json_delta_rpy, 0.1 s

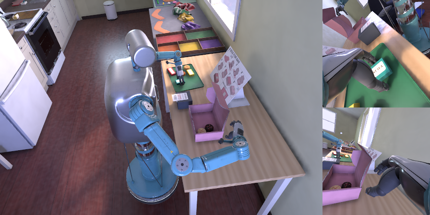R 507 -254 218, -12 61 -79, 61 67 42, 57, tips 15 11 124, 21 82 126, 4 83 125. L 356 496 18, 0 0 -100, -17 99 0, 77, tips 16 -1 125, 21 -93 126, 4 -93 125. Base. Camera 133 -968 1166, 2 72 -70, 99 -11 -9

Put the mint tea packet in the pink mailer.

{"left": {"grip": 0.73, "thumb": {"thumb_x": 0.5, "thumb_y": -1.2, "thumb_z": 0.0}, "middle": {"middle_x": 0.0, "middle_y": 1.3, "middle_z": 0.0}}}
